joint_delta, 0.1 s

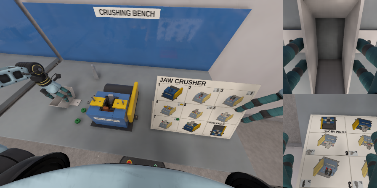R joints 90 100 -57 131 113 -114 -53, 284 -368 271, 0 0 -100, 0 100 0, 112, tips 19 -66 131, 19 66 131, -19 66 131, -19 -66 131. L joints -45 105 22 82 -75 68 -95, 429 540 53, 0 0 -100, -4 -100 0, 66, tips 18 41 131, 19 -41 131, -19 -41 131, -19 41 131. Torso joints 634. Camera 126 7 546, 60 5 -80, 9 -100 0

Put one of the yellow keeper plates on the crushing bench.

Rt500500500i500500500m500500500r500500500 L501500500500500500500505t500502500i500498500m500498500r500502500
